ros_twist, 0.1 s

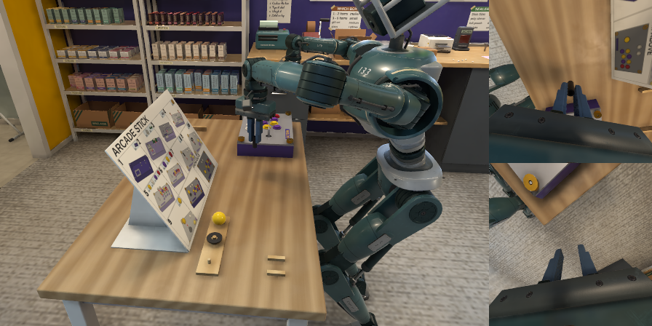R 311 -409 121, 0 0 -100, 92 -38 0, 29. L 434 142 138, 0 0 -100, 91 -42 0, 13. Base. Camera 373 1076 572, 9 -87 -49, -100 -10 0

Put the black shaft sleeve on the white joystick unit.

right_twist: {linear: {x: 0.000, y: 0.000, z: 0.000}, angular: {x: 0.00, y: 0.00, z: 0.00}}
right_gripper: {position: 0.029}
left_twist: {linear: {x: -0.038, y: -0.231, z: 0.000}, angular: {x: 0.00, y: 0.00, z: 0.00}}
left_gripper: {position: 0.000}
cmd_vel: {linear: {x: 0.000, y: 0.000}, angular: {z: 0.00}}
